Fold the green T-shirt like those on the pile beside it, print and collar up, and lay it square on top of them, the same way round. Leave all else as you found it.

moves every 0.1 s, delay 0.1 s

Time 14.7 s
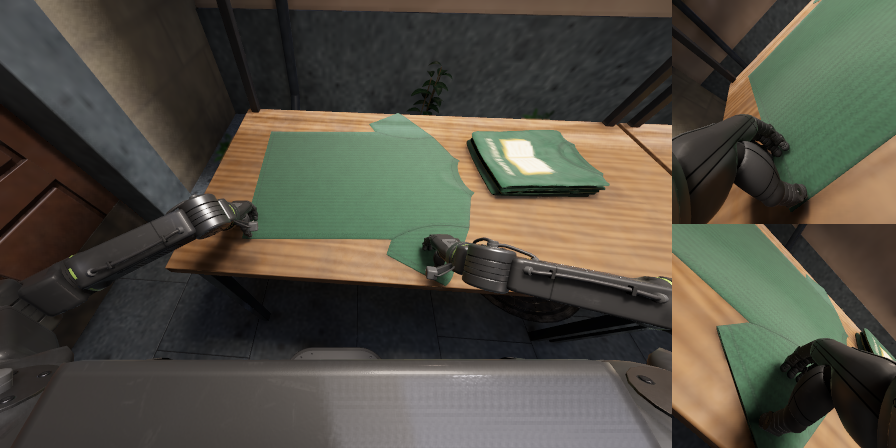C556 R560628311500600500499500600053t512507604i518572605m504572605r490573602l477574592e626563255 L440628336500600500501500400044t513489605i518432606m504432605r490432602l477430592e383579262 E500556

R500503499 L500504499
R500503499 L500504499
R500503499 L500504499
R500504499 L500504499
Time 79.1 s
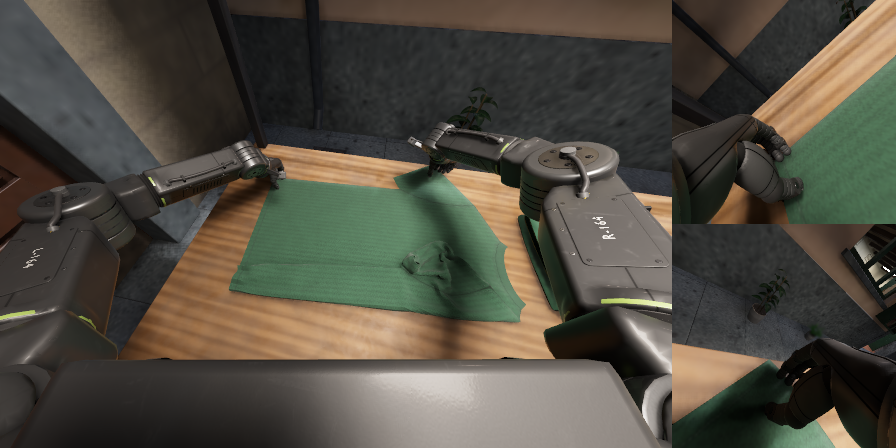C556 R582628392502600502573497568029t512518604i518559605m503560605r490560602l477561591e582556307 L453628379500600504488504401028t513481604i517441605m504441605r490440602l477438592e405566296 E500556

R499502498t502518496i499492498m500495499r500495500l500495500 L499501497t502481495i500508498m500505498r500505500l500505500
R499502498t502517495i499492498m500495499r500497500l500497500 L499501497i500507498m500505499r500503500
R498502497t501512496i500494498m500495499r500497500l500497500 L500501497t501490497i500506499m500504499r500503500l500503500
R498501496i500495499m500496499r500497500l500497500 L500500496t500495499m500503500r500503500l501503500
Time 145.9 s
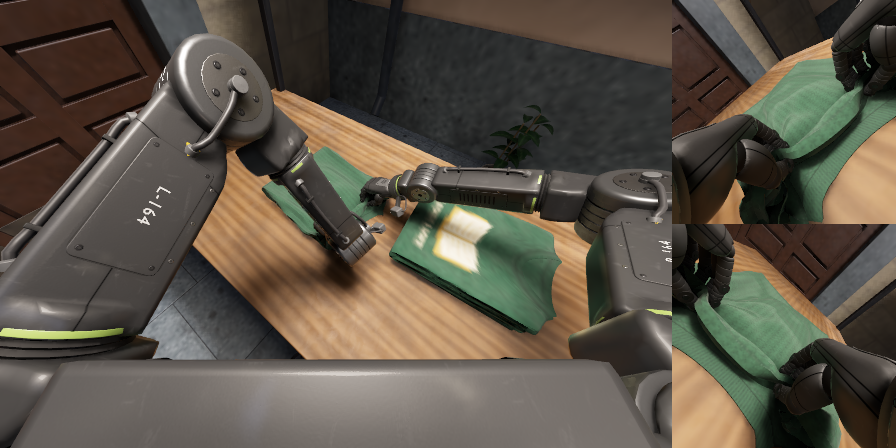C556 R523628356486599508426484565000t514539601i518551605m503550604r489547602l477548592e600557296 L498627332501598522552518417000t514459601i519449606m503452604r490456601l477453592e467528307 E500556

R498502496499502500500 L496503498500501500500
R497501492499504500500 L493502496500504500500
R494501488499507500500 L489502495500507500500
R492502484500509500500 L484502493500509499500
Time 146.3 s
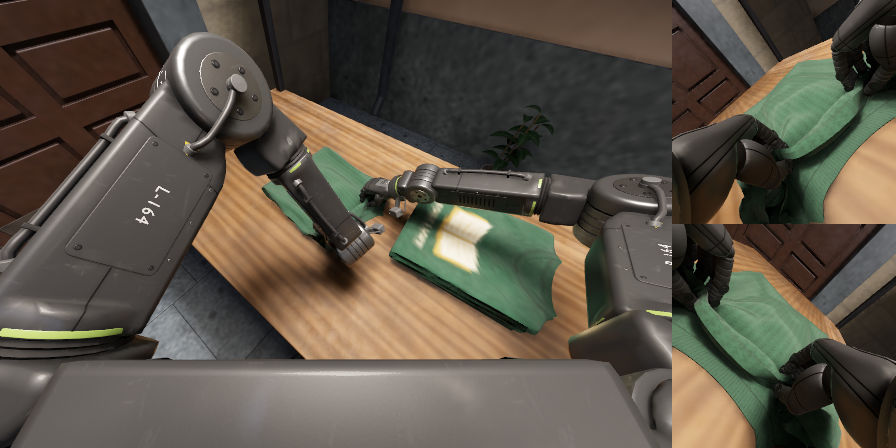C556 R523628355486599508427484567000t514539601i518551605m503550604r489547603l477548592e601559295 L497627332501598522550518416000t513459601i517449606m503453604r489457601l476454592e467528307 E500556

R490502481500512500500 L481502493500511499500
R489501480500513500500 L478503493499513499500r500498501
R488501479500515500500 L478503494499514500500
R487502480500515500500 L477503494499515500500
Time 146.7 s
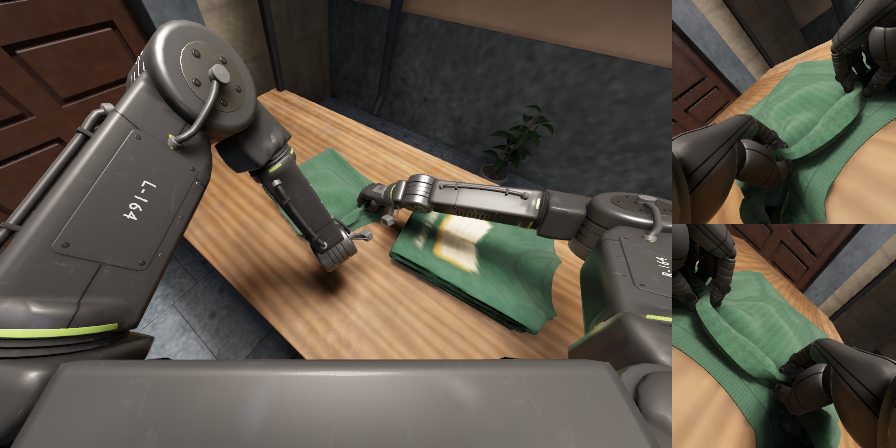C556 R521628350487599510435484575000t514539601i518551605m503550604r489547603l477548592e602564292 L492627331504598522540518410000t513459601i517449606m503453604r490458601l476454592e463526308 E500556

R486502480500515500500 L476503495500515500500
R485502480500515500500 L476504495500515499500
R485502481500514500500 L476504496500514499500
R486502483499513500500 L478503497500512499500
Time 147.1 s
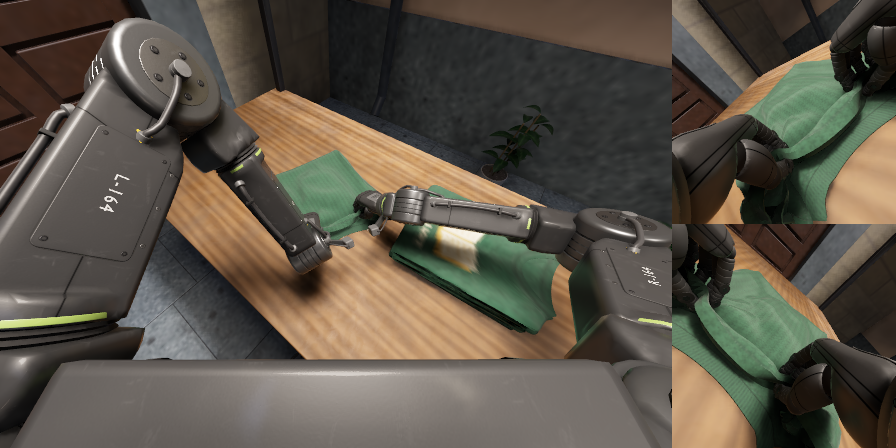C556 R517628344489599512448484584000t514539601i518551605m503550604r489547603l477548592e602571290 L486627329507598521525518405000t513459601i517449606m503453604r490458601l476454592e452526309 E500556

R488502487499510500500 L483503498500509500500
Rt502516492 L489503499500506500500
hold
hold
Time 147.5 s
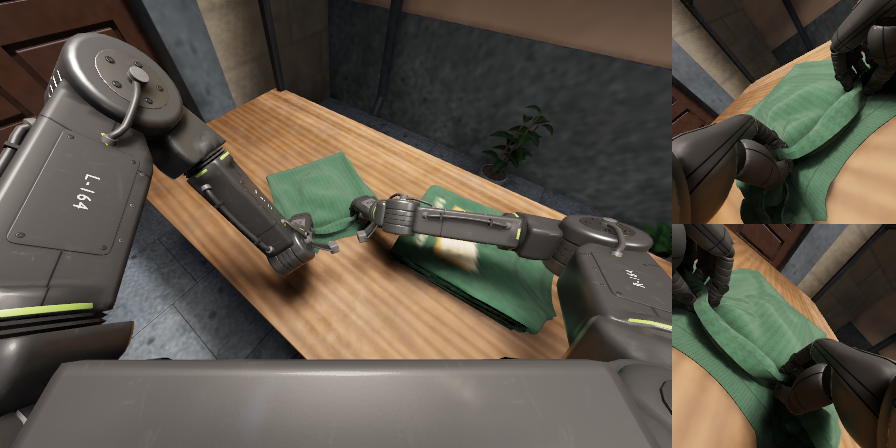C556 R514628341490599513456484589000t514539601i518551605m503550604r489547603l477548592e600575290 L482627329509598520516518403000t514459601i517449606m503453604r490458601l476454592e440529310 E500556

hold
Rr500498500
Ri499486495
Le490507501
hold
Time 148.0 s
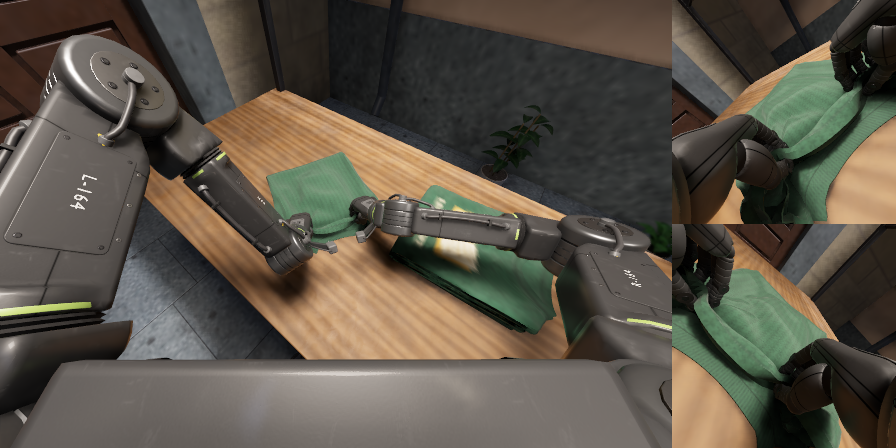C556 R514628341490599513457484589000t514539601i518551605m503550604r489547603l477548592e599576290 L481627329509598520515519403000t514459601i517449606m503453604r490458601l476454592e438529310 E500556

R497502497500502500500l500499500 L496503499499501499500
R495502494500504500500 L492503499500503499500e482506499
R491501491500507500500t502517492 L488502499500507499500e471508496
R487501488500510500500 L483503500500509499500e459511493
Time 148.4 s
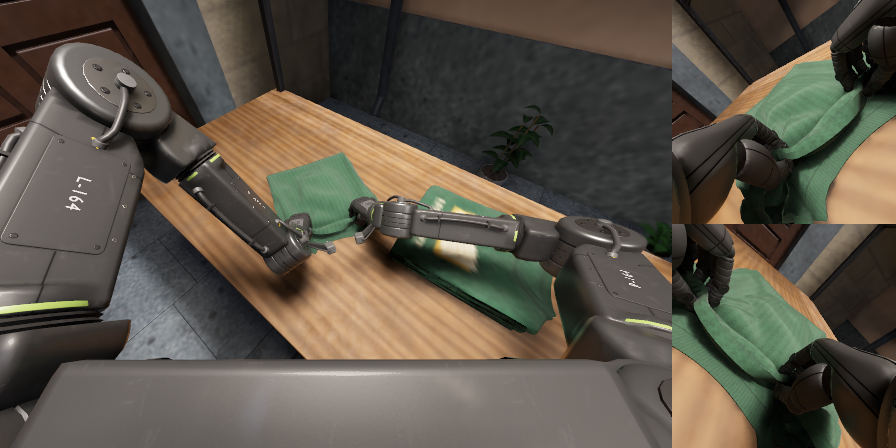C556 R514628340491599513459484590000t514539601i519551605m503550604r489547603l477547592e599576290 L481628329510598520514518403000t514459601i517449606m503453604r490458601l476454592e435531310 E500556

R484501486499512500500 L480503501499512500500e451512489
R482501485499513500500t502517491m501493497 L477503501500513500500e446514485
R481502485499514500500 L477503502500514500500e447513482
R481502486500514500500 L478503502500514499500e451512480
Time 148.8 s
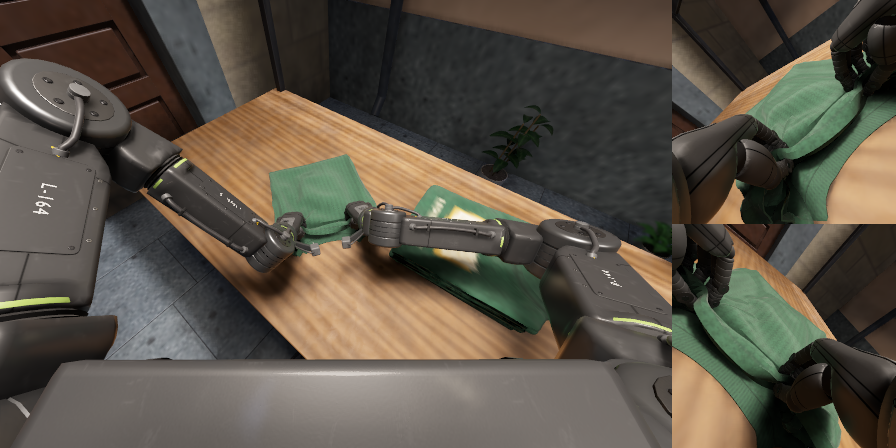C556 R510628337492599514470484594000t514540602i519551605m503550605r489547603l477547592e595580291 L476627329512598518502518402000t514459601i517449606m503453604r490458601l476454592e422533307 E500556

R482502487500512500500e476510510 L480503503500512499500e456510480
R484502489500510500500e478499514 L482503503500511499500e464508482
R488502492500508500500e483492515 L486503502e474507486
L491503501500505500500e484505491
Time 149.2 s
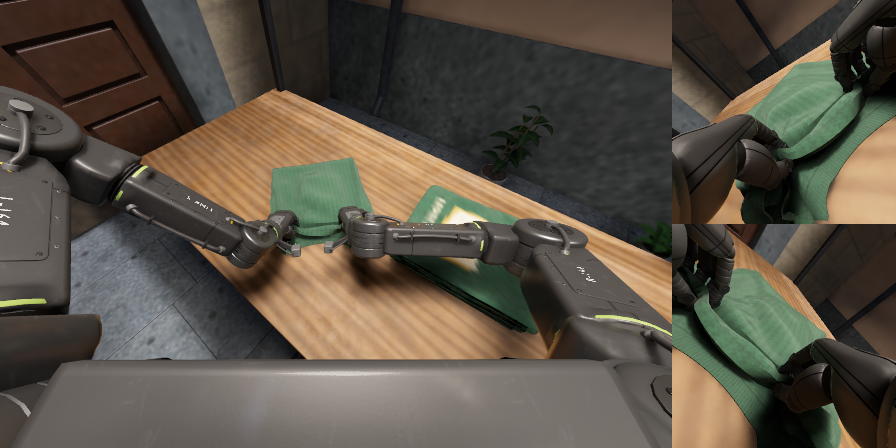C556 R505628333494599515482484597000t514540602i519551605m504550605r489547603l477547592e588583294 L470627330515597517489519402000t514459601i517449606m503453604r490458601l476454592e409536301 E500556

hold
hold
L498503500
hold
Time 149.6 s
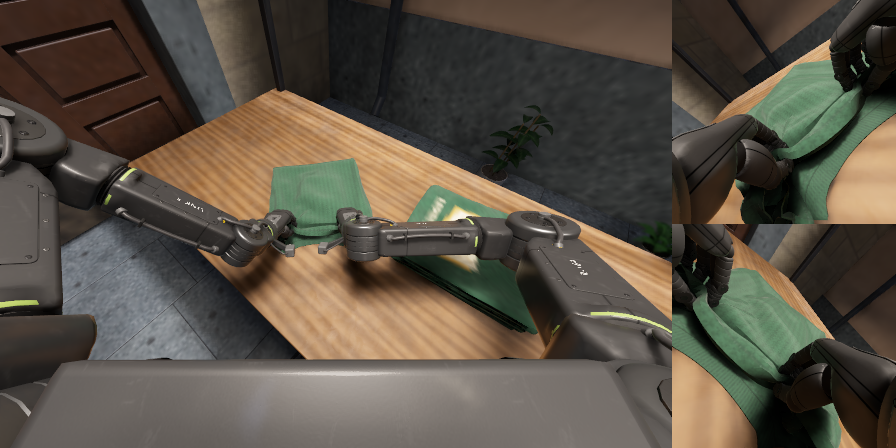C556 R504628332495599516485484598000t514540602i519551605m504550605r489547603l477547592e585581297 L469627331515597517486519403000t514459601i517449606m503453604r490458601l476454592e405536299 E500556

hold
E507499
E525497
E553493
E585489
E616485
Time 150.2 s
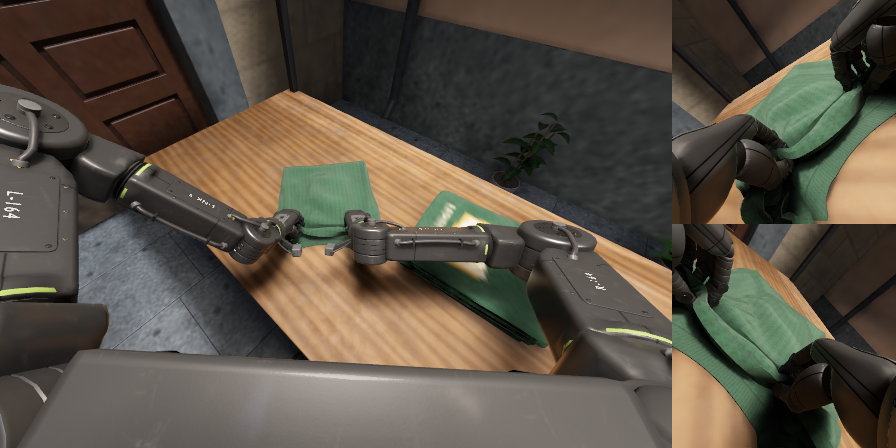C556 R512628332496599516493484598000t514540602i519551605m504550605r489547603l477547592e590581290 L477627333516597515478519404000t514459601i517449606m503453604r490458601l476454592e411537306 E505555

E640482
E656480
E663479
E661479
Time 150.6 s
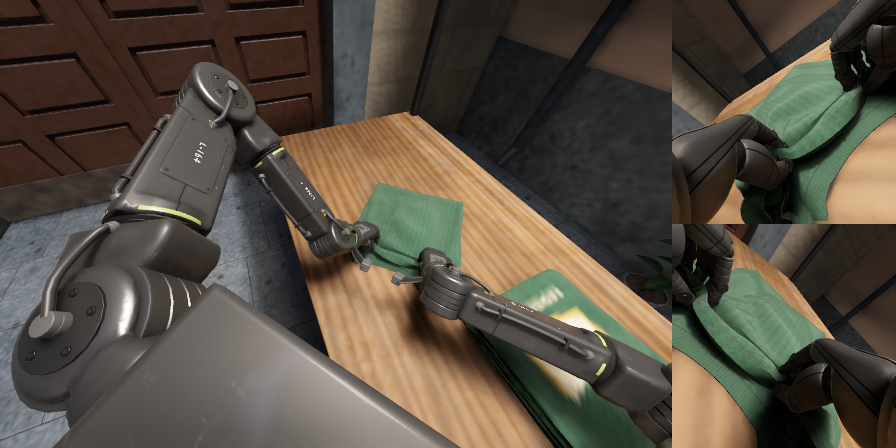C552 R561629311505599516544484588000t514540602i519551605m504550605r489547603l477547592e607583235 L532629329522597505432519429000t514459601i517449606m503453604r490458601l476454592e461538340 E535551

E650481
R499501500500500501500 E630484
E602487
E568491
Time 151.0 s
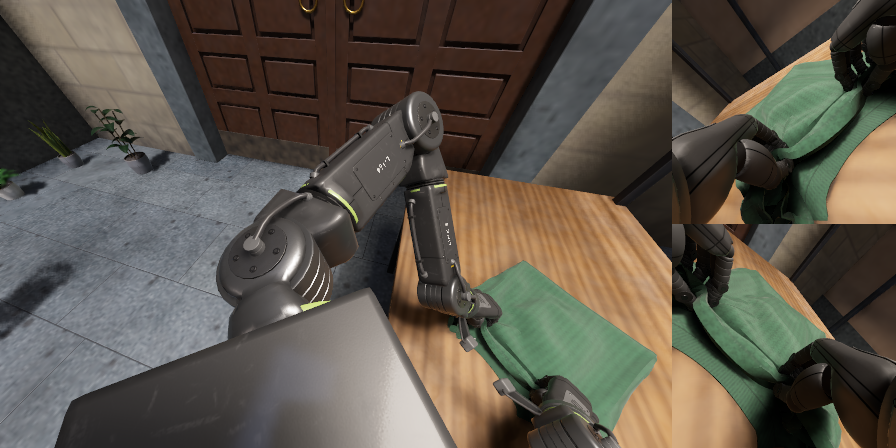C547 R598631256513599509588484544000t514540602i519551605m504550605r489547603l477547592e589584168 L585630289520597491403519484000t514459601i517449606m503453604r490458601l476454592e536540340 E572547

R499502501
hold
hold
hold
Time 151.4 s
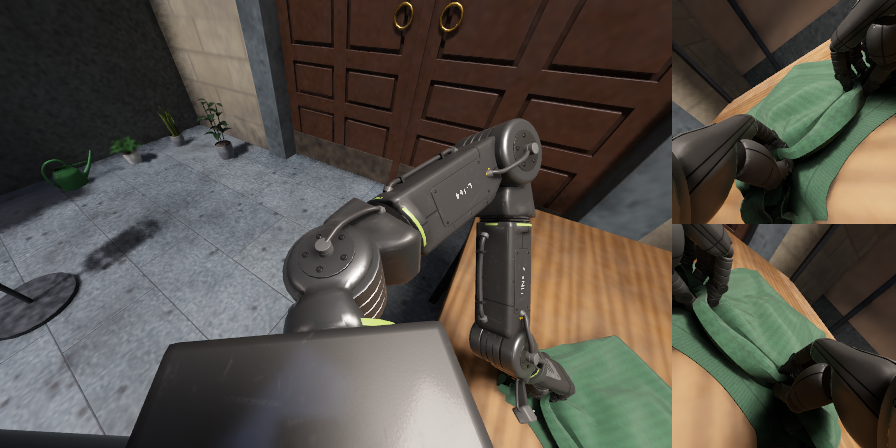C545 R601632232515599506596484522000t514540602i519551605m504550605r489547603l477547592e572585149 L597631267518597486402519507000t514459601i517449606m503453604r490458601l476454592e561540328 E586545

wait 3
E494501
E476503
E447507
E415511
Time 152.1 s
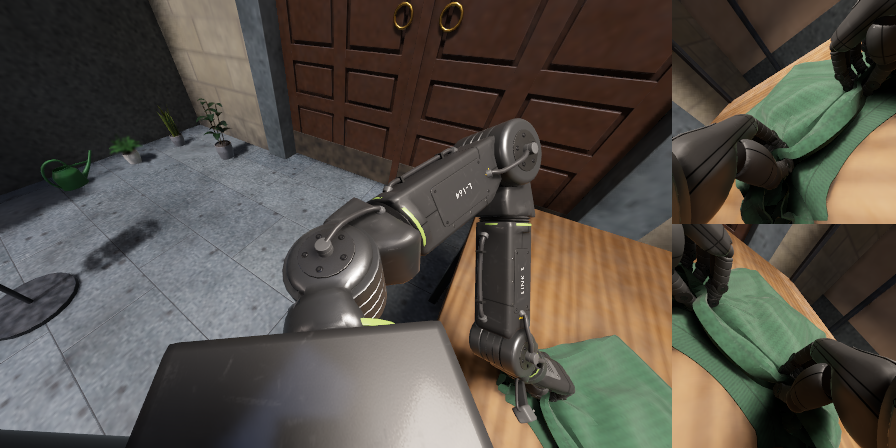C545 R601632234515599507596484524000t514540602i519551605m504550605r489547603l477547592e574585150 L596631269518597487402519505000t514459601i517449606m503453604r490458601l476454592e559540330 E584545

E384515
E360518
E344520
E337521
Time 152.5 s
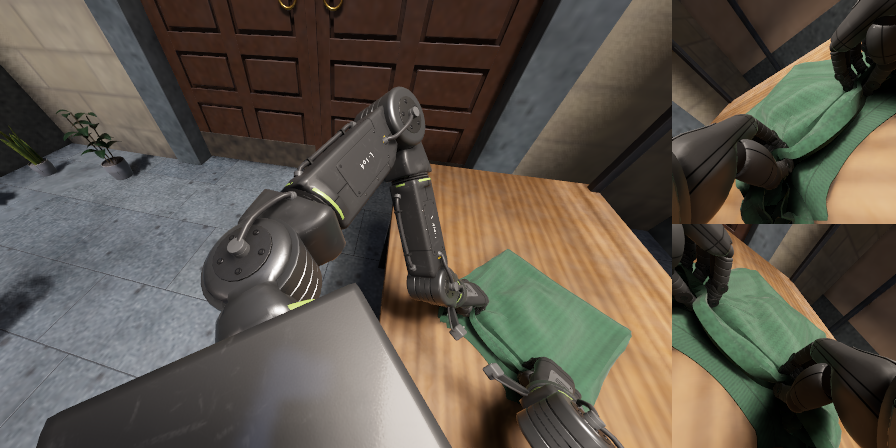C548 R590630276511599512578484561000t514540602i519551605m504550605r489547603l477547592e599584188 L571630305522597495408519465000t514459601i517449606m503453604r490458601l476454592e512539345 E560548

E339521
E350519
E370517
E398513
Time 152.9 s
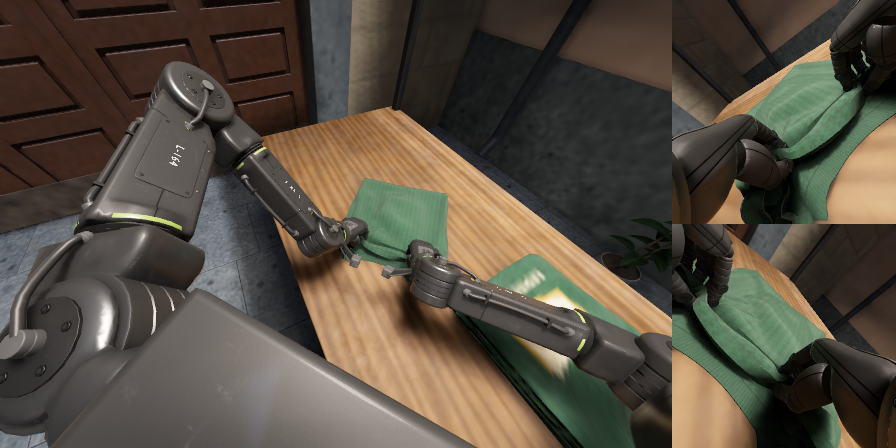C553 R541629323501599516522484596000t514540602i519551605m504550605r489547603l477547592e603582260 L508628334520597510451519415000t514459601i517449606m503453604r490458601l476454592e437537329 E522553

E432509
hold
hold
hold
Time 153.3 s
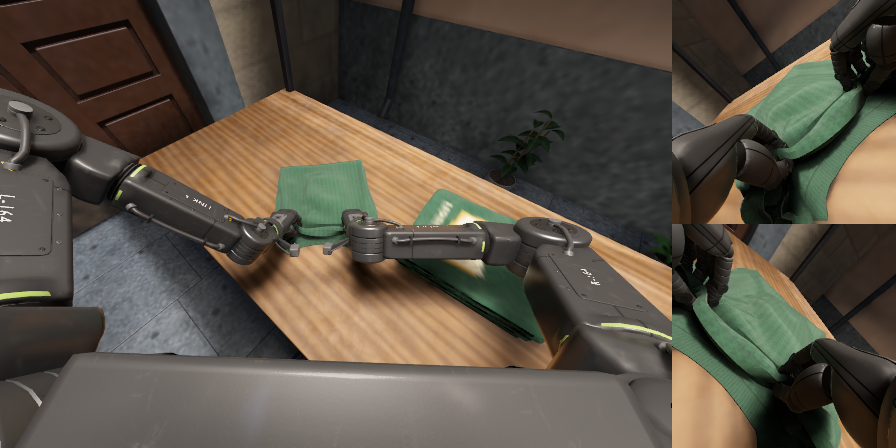C556 R506628332495599515487484598000t514540602i519551605m504550605r489547603l477547592e586581295 L471627331515597516484519403000t514459601i517449606m503453604r490458601l476454592e406536301 E501556

hold
hold
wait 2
B499502499
B497507494
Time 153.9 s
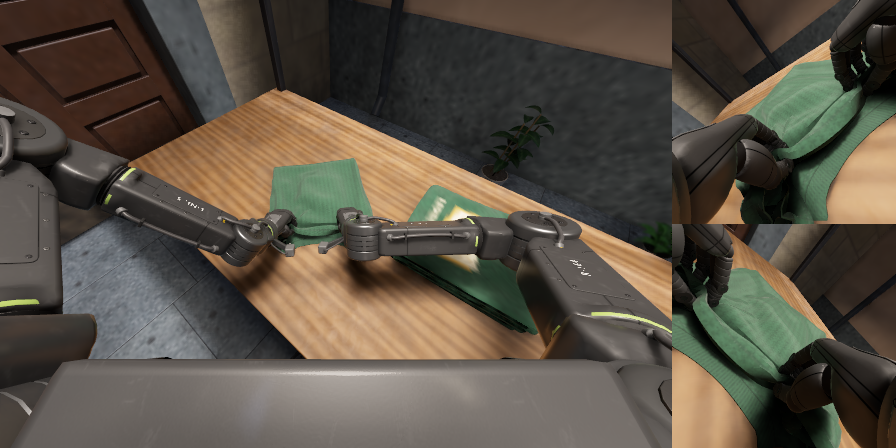C556 R504628332495599515485484598000t514540602i519551605m504550605r489547603l477547592e585581297 L469627331515597517486519403000t514459601i517449606m503453604r490458601l476454592e405536299 E500556

B494514487
Rr501494498 B490523481
B486531475
B483538468
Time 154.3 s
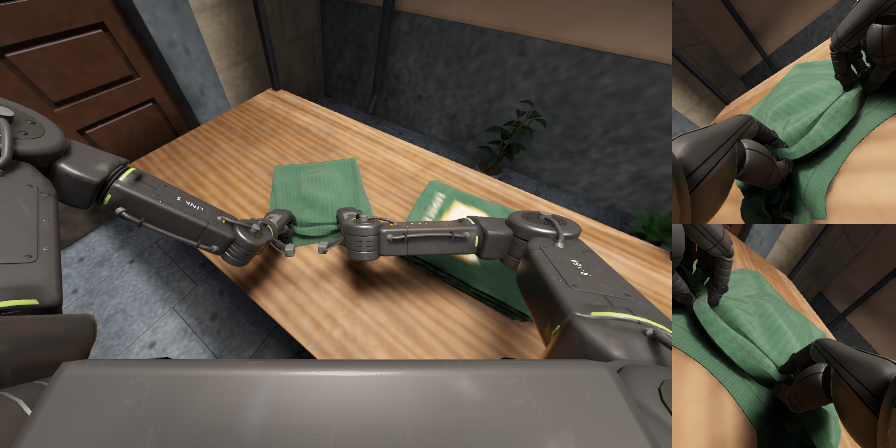C556 R503628332495599515485484598000t514540602i519551605m504550605r489546603l477547592e585581298 L468627331515598517485519403000t514459601i517449606m503453604r490456601l476454592e405536298 E500556

Rr501496498 Lr500502499 B481545463
B479551458
B478556454
B476561450
